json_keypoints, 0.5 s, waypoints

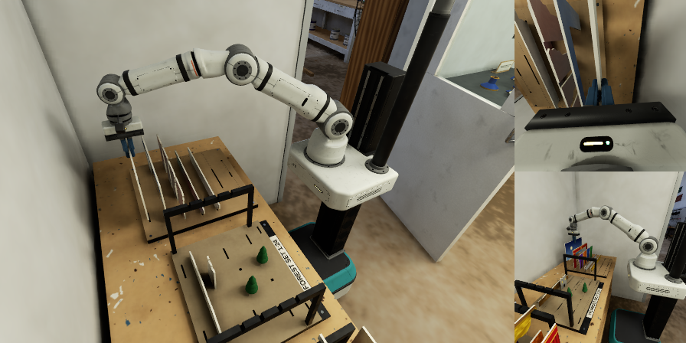R 742 -219 242, 1 0 -100, 100 -4 1, 5. Base. Camera 776 646 816, -41 -66 -63, -87 49 6
{"arm": {"points": [741.2, -218.6, 362.4, 729.6, -218.1, 242.4, 754.1, -219.2, 242.5]}, "base": [0.0, 0.0, 0.000]}

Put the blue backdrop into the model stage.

{"arm": {"points": [744.2, -48.7, 462.5, 734.7, -48.1, 342.5, 754.6, -49.0, 342.5]}, "base": [0.1, 0.0, 0.000]}
